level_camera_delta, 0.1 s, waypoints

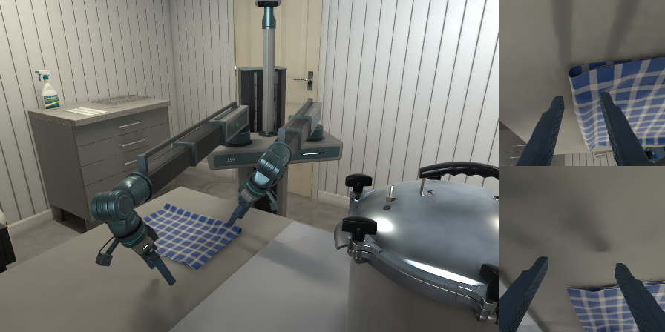R -228 560 739, 28 92 28, -70 0 72, 80. L -46 544 980, -43 86 28, -55 0 -83, 42. Camera 597, 0 35 94, 100 1 0

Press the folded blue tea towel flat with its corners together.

R500503500499500500500 L500503500500500500500
